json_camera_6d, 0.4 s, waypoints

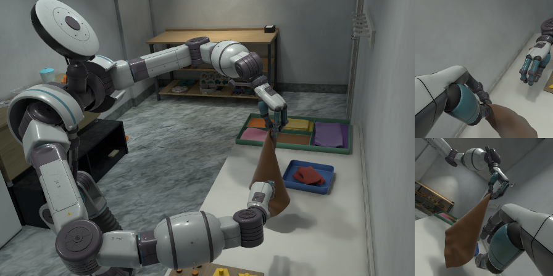R 194 218 1272, 32 36 87, 25 -92 29, 35, tips 21 30 153, 30 86 155, 6 86 155. L 243 -29 1381, 12 91 41, -68 -22 70, 0, tips 24 -53 152, 35 -68 155, 6 -57 152. Base. Camera 1024, -7 -89 -45
{"right": {"position": [0.194, 0.218, 1.272], "rotation": [-0.914, -0.121, 0.387, 0.246, -0.924, 0.292], "gripper": 0.035, "thumb": [0.021, 0.030, 0.153], "index": [0.030, 0.086, 0.155], "middle": [0.006, 0.086, 0.155]}, "left": {"position": [0.243, -0.029, 1.381], "rotation": [-0.725, 0.358, -0.589, -0.679, -0.223, 0.700], "gripper": 0.000, "thumb": [0.024, -0.053, 0.152], "index": [0.035, -0.068, 0.155], "middle": [0.006, -0.057, 0.152]}, "base": [0.000, 0.000, 0.000]}

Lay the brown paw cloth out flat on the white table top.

{"right": {"position": [0.192, 0.219, 1.271], "rotation": [-0.908, -0.145, 0.393, 0.268, -0.923, 0.278], "gripper": 0.036, "thumb": [0.021, 0.030, 0.153], "index": [0.030, 0.086, 0.155], "middle": [0.006, 0.086, 0.155]}, "left": {"position": [0.243, -0.029, 1.381], "rotation": [-0.724, 0.358, -0.589, -0.679, -0.223, 0.699], "gripper": 0.000, "thumb": [0.026, -0.078, 0.140], "index": [0.029, -0.046, 0.145], "middle": [0.007, -0.052, 0.149]}, "base": [0.000, 0.000, 0.000]}
